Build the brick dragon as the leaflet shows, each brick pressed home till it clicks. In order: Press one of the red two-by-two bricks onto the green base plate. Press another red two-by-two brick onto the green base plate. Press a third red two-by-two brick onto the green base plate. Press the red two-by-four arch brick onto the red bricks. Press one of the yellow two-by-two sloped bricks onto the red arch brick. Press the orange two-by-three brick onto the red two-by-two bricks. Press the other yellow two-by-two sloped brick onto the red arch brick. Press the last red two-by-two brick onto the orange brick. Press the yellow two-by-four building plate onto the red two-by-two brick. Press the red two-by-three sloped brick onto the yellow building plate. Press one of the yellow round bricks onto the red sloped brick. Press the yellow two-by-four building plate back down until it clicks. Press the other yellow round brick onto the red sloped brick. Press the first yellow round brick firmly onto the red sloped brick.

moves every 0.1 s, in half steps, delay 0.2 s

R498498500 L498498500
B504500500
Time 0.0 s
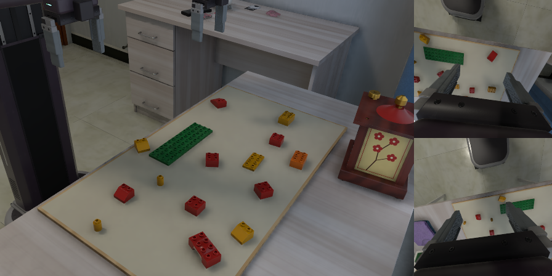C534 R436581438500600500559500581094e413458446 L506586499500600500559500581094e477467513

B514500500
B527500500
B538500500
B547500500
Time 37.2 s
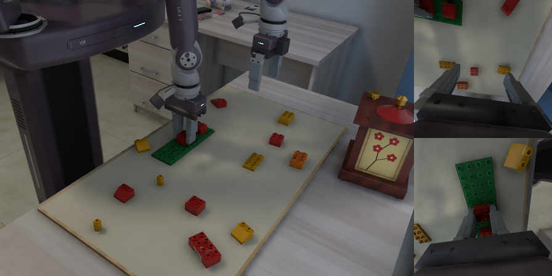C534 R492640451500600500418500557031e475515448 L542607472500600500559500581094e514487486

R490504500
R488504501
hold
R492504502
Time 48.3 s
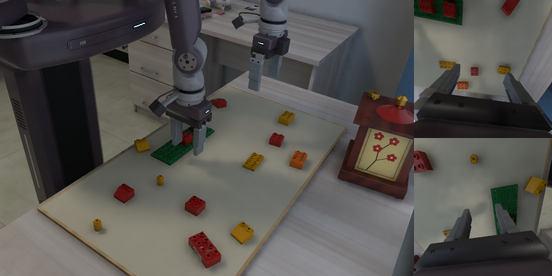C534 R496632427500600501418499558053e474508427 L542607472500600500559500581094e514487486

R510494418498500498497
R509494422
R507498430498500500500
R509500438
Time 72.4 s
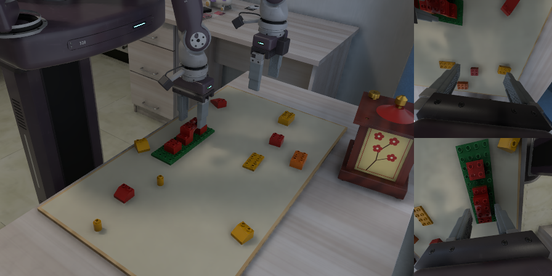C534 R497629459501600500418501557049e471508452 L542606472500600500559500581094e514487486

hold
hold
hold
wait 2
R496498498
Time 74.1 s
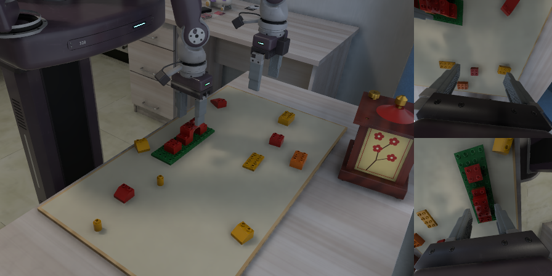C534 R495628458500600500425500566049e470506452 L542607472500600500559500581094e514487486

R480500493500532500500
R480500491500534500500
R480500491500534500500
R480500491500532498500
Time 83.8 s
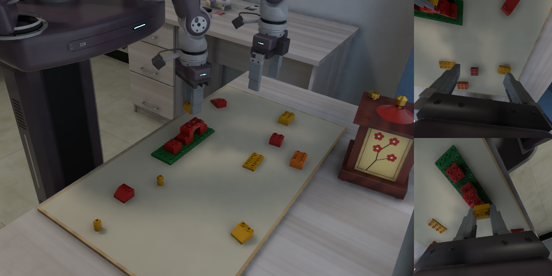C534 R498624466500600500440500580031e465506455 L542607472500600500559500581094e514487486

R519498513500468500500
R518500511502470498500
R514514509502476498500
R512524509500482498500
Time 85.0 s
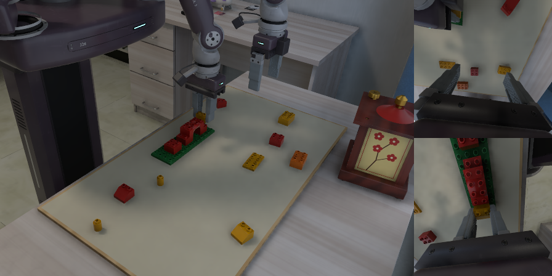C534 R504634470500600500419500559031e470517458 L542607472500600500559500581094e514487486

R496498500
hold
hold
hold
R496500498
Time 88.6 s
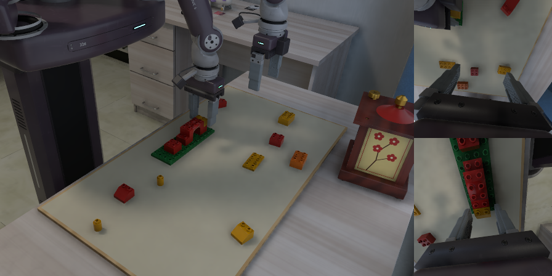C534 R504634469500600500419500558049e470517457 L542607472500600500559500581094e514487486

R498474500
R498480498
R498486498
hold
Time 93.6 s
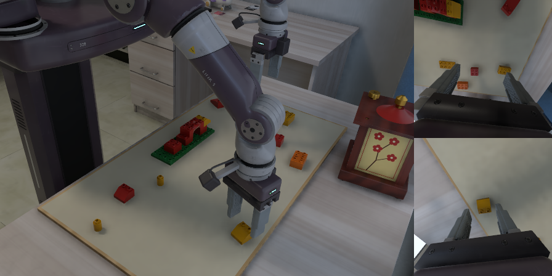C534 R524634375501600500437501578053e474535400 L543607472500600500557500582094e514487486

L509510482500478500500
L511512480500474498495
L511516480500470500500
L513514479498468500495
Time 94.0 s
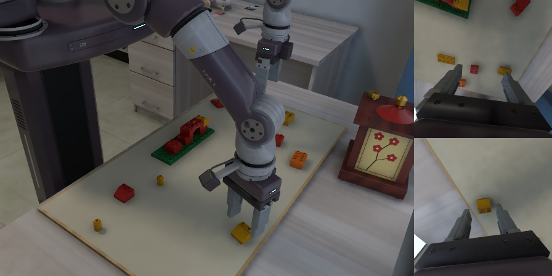C534 R524634375501600500437501578053e474535400 L545609468500600500544500590081e516491483

L513514477498468498500
L513512477500468498495
L513512479500468500500
L513514479500468500495
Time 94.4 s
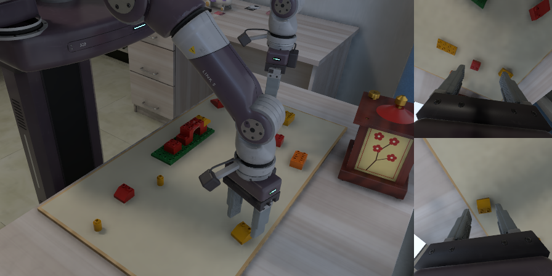C534 R524634375501600500437501578053e474535400 L548613463500600500520500598071e518495480

L513514477500468498500
L513512477498468498496
L511512476498468500500
L511514476500468500495
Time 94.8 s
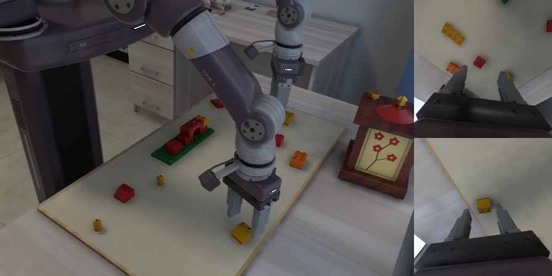C534 R524634375501600500437501578053e474535400 L551616458500600501495499600062e520500476

L513514477500468498500
L513514477498470498497
L515514477498470500500
L515514477500468500500
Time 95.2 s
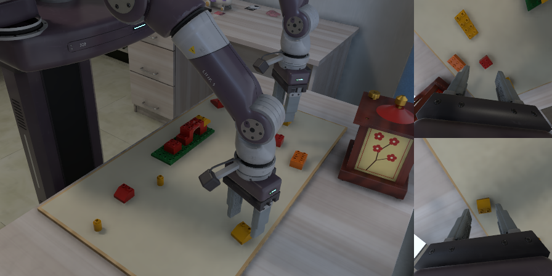C534 R524634375501600500437501578053e474535400 L555620452500600500468500595054e521505473

L515514477500468500500
L513512477498468498500
L511512478500468498500
L513514479500468498500
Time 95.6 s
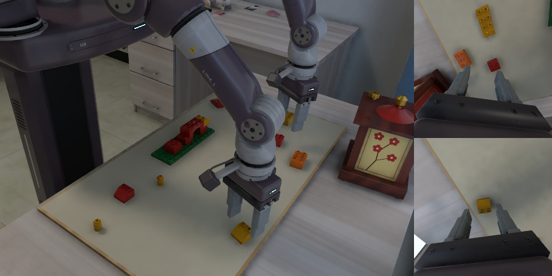C534 R524634375501600500437501578053e474535400 L558623447499600500448499585054e523511470

L513514479498468500500
L513514479498470500500
L511514478500470498500
L511512478500472498500
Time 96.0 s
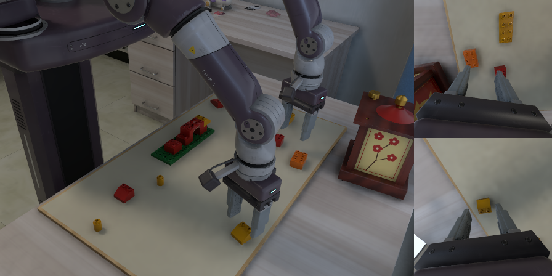C534 R524634375501600500437501578053e474535400 L561627441499600500426499568054e524517468

L509510482500476500500
L509512486498478500500
L509512488498482498500
L504514490500486498500
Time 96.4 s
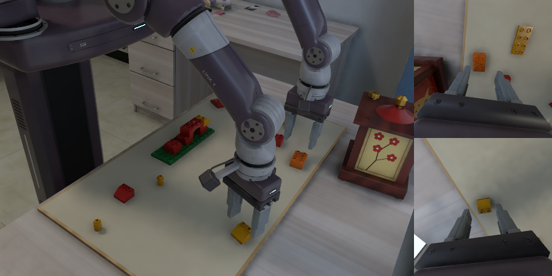C534 R524634375501600500437501578053e474535400 L564630437499600500414499552054e525523466

L500516494
L500514498
L498508502
hold
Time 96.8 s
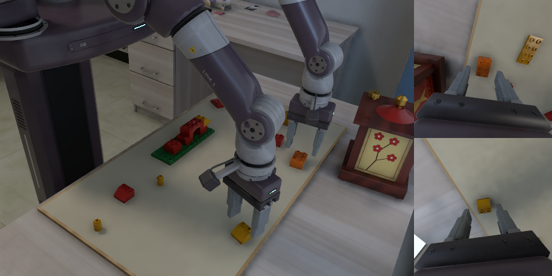C534 R524634375501600500437501578053e474535400 L565634436500600500411500546054e525528465

hold
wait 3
L498496502
hold
hold
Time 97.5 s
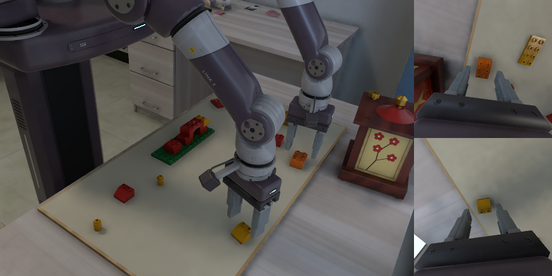C534 R524634375501600500437500578053e474535400 L565634436500600500411500546054e525528465

hold
L498502500
L496508498
L496512498
L498516500
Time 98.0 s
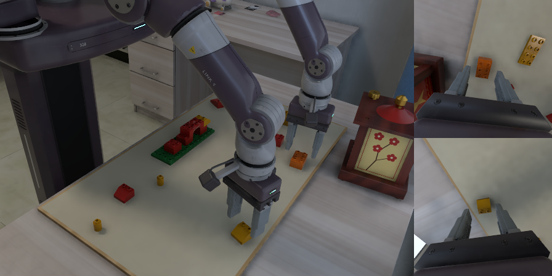C534 R524634375501600500437500578053e474535400 L565635436500600500411500546054e525528465

L498520500
L498520500
L498516500
L496512500
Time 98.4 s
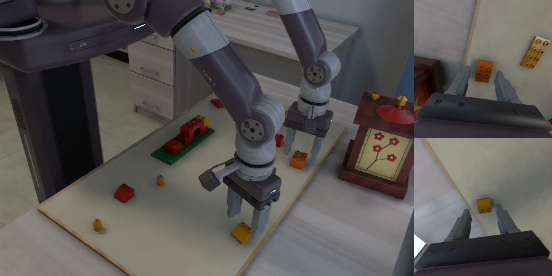C534 R524634375501600500437501578053e474535400 L565640435500600500411500546054e525533465

L496510500
L498506500
L498500500
hold
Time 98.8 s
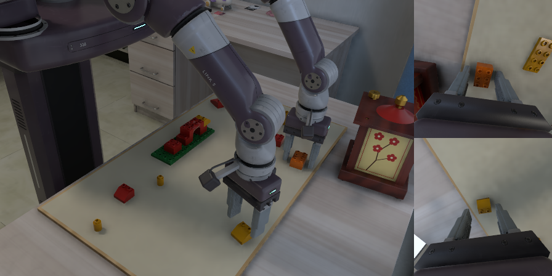C534 R524634375501600500437501578053e474535400 L564642435500600500411500546054e525535464

hold
L498498500500500500460
L498498500500500500460
L498498502500500500460
L498498502500500500490
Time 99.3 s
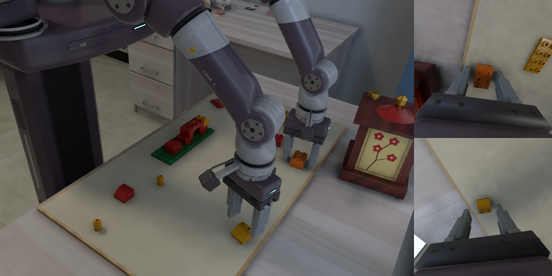C534 R524634375501600500437500578053e474535400 L564643435500600500411500546037e525535464

L498498502500500500490
L498498500500500500490
hold
hold
L498498502
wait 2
L498486502
L498474502
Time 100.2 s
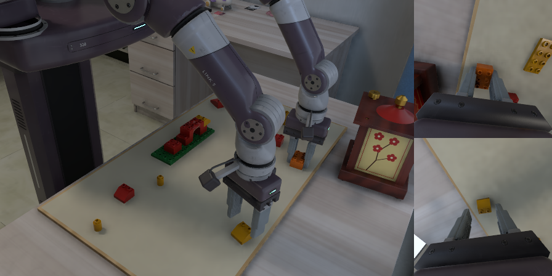C534 R524634375501600500437500578053e474535400 L564643435500600500411500546031e525535464

L498464502
L496456504
L486448503
L468448505
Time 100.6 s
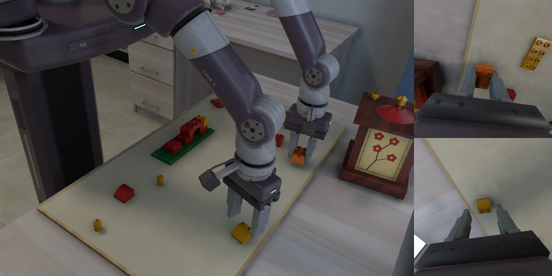C534 R524634375501600500437500578053e474535400 L564637435500600500411500546031e525528465

L446462508500502500500
L429480511500504500500
L421490510500504502500
L418492508500506502500
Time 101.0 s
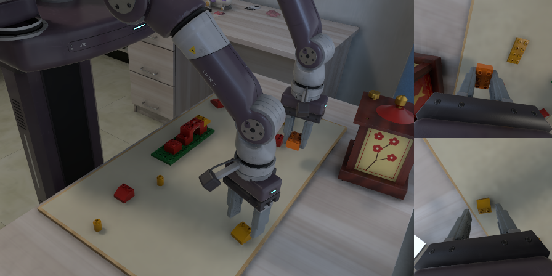C534 R524634375501600500437500578053e474535400 L556628437501600500412501547031e520515464

L418494508
L417496510502504502500
L417496514502504502500
L417494514500504500500
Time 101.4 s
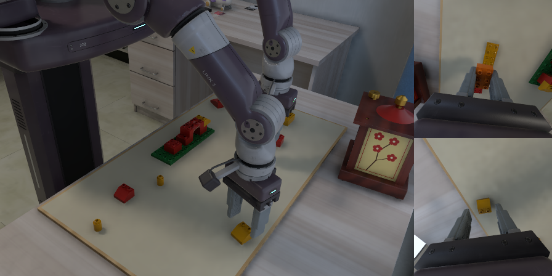C534 R524634375501600500437500578053e474535400 L536627439500600500414500551031e512507462

L419494512500504500500
L419496510500504502500
L422496508500504502500
L421494510500506502500
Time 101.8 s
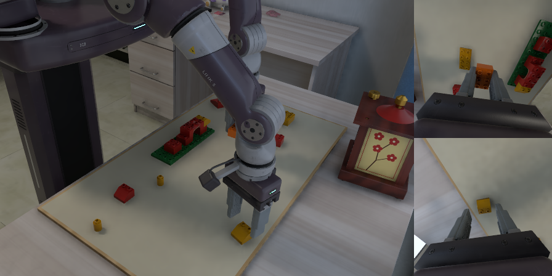C534 R524634375501600500437500578053e474535400 L520626442501600500415501553031e503502460

L421492512
L423492515500504500500
L427494513500504500500
L432498509500504502500
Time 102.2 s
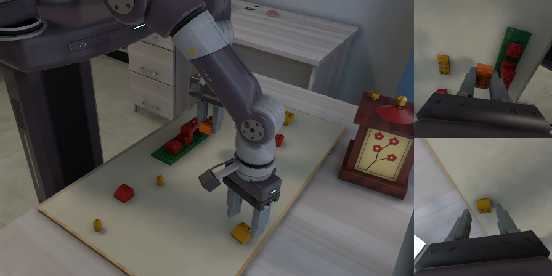C534 R524634375501600500437500578053e474535400 L501624445500600500417501556031e494498457

L444512507
L460526504500502500500
L478532501
L490532500
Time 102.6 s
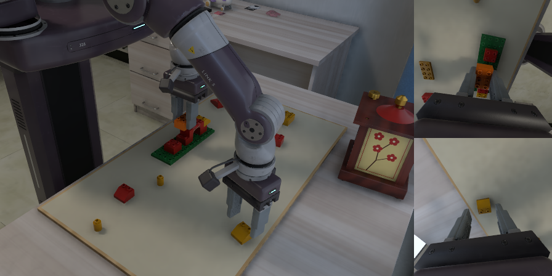C534 R524634375501600500437500578053e474535400 L490626446500600500418500558031e486500453

L496526500
L498518500
L498510502
L498506502
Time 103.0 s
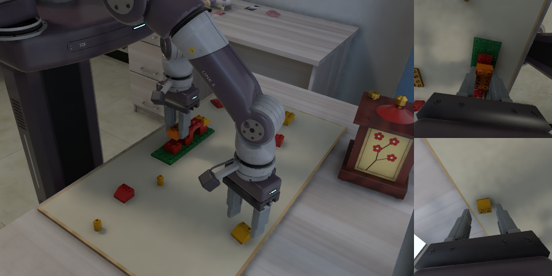C534 R524634375501600500437500578053e474535400 L488633446500600500419500558031e486506451

hold
hold
hold
L500500502
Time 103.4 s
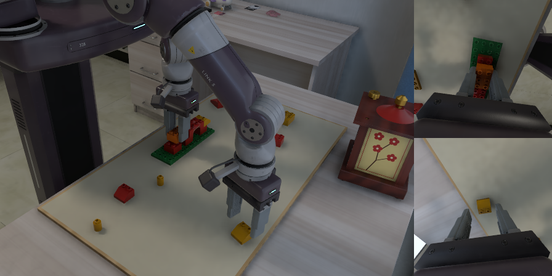C534 R524634375501600500437500578053e474535400 L488634446500600500419500558031e486507450

L502500504
L504500506
L502502506
hold
L500502500
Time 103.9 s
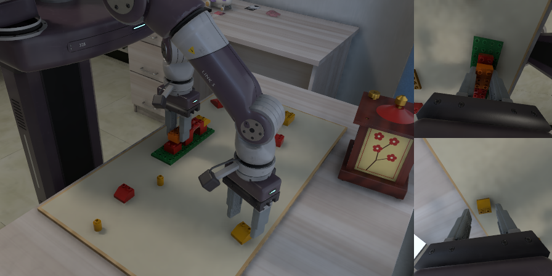C534 R524634375501600500437500578053e474535400 L488635447500600500419500558031e487508450

L498502500
L498502502
hold
hold
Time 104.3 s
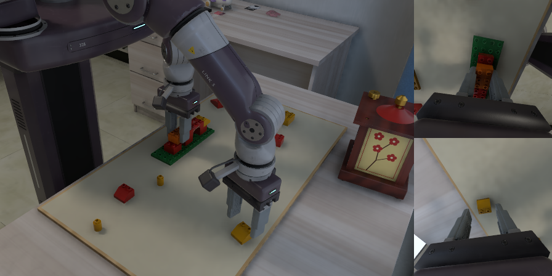C534 R524634375501600500437500578053e474535400 L488635447500600500419500558031e487508450

L498502502
L498506502
L498510502
L498512502
L498512502
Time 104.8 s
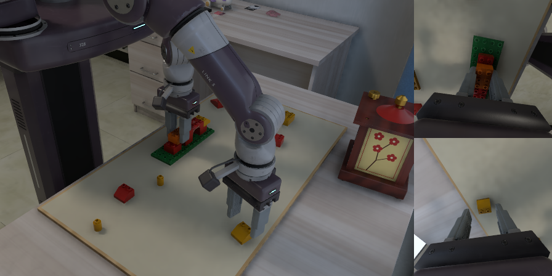C534 R524634375501600500437501578053e474535400 L488636447500600500419500558031e487509450

L498512502
hold
L498514502
hold
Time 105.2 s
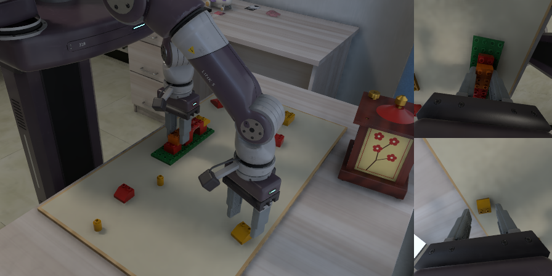C534 R524634375501600500437501578053e474535400 L488636447500600500419500558031e487509450

hold
L498516502
hold
L498514502
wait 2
L498508502
L498502502500500500518
L496500502
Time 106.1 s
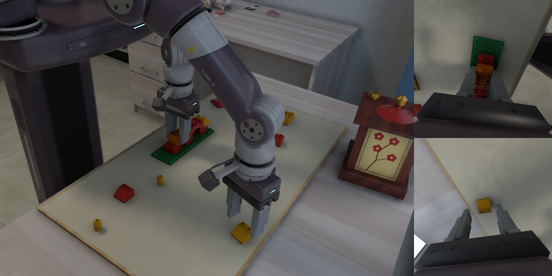C534 R524634375501600500437501578053e474535400 L488636447500600500419500558031e487509450

hold
L498498502
L500498502
L502494502
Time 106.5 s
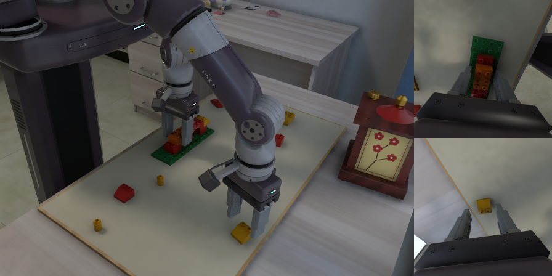C534 R524634375501600500437500578053e474535400 L488636447500600500419500558049e486509450

L502488502
L500480502
L500476502
L498474502
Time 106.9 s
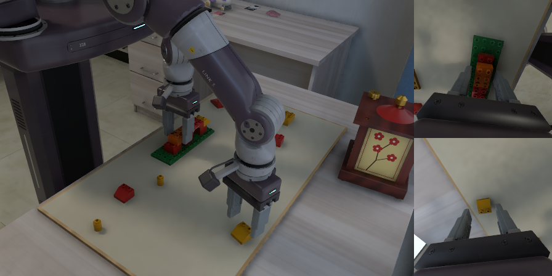C534 R524634375501600500437500578053e474535400 L488634447500600500419500558049e486507451

L498474502
L498478502
L500486500
L500492502
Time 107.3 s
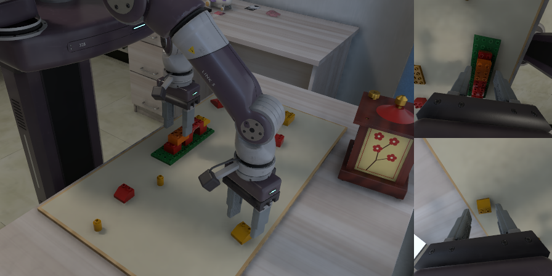C534 R524634375501600500437500578053e474535400 L488628447500600500419501558049e485502453

hold
hold
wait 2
L510500502
L520500503
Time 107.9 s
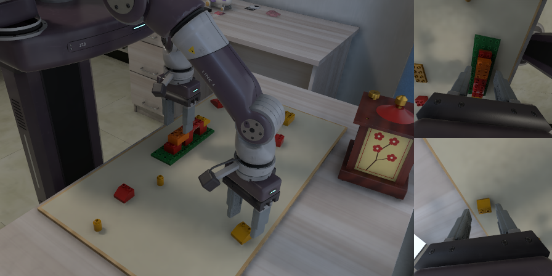C534 R524634375501600500437500578053e474535400 L488628447500600500419500558049e485501453

L532500503500498500500
L542502506500496500505
L556502511500496500500
L567504513500496500500
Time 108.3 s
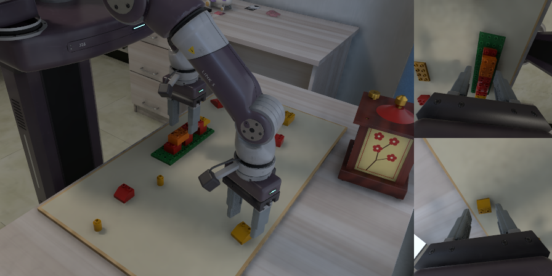C534 R524634375501600500437500578053e474535400 L494628448500600500418500557050e491501455

L571504515500494500500
L573502515500494500500
L573502515500496500500
L573502517500496500500
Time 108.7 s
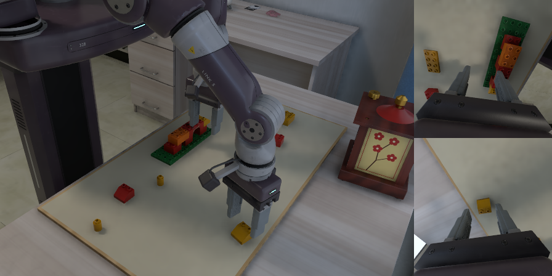C534 R524634375501600500437501578053e474535400 L509629450500600500416499554054e503503461

L575500515500494498500
L573500513500494498500
L574500507500494498500
L574500507500494498500
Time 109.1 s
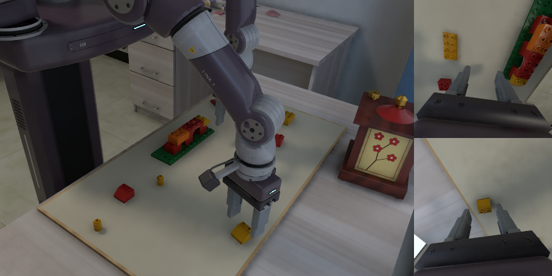C534 R524634375501600500437501578053e474535400 L526630453499600500414499551054e513506467

L572500509500496498500
L568500511500496498500
L560502511500496498500
L550502508500496498500
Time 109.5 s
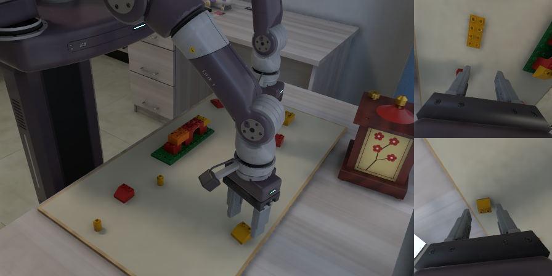C534 R524634375501600500437501578053e474535400 L544630455499600500412499547054e520509472

L538506508
L530510505500498498500
L516512503
L504514502
